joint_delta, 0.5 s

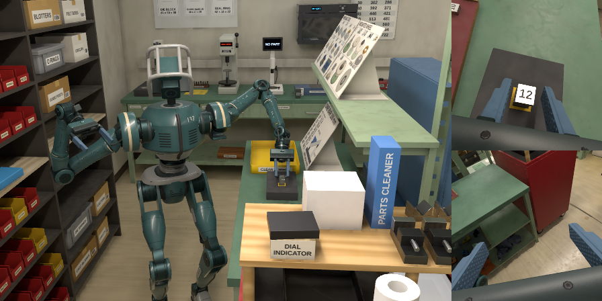R joints 5 61 66 131 -68 103 3, 290 -357 345, 71 48 -52, 57 -82 1, 110. L joints 51 124 -83 129 -44 20 -58, 309 427 89, 62 -31 -72, -44 -90 0, 42. Torso joints 346. Base. Camera 1907 -429 887, -88 32 -35, 35 94 -2

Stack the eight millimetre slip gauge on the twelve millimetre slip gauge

L511519513503508524498512 B500500500
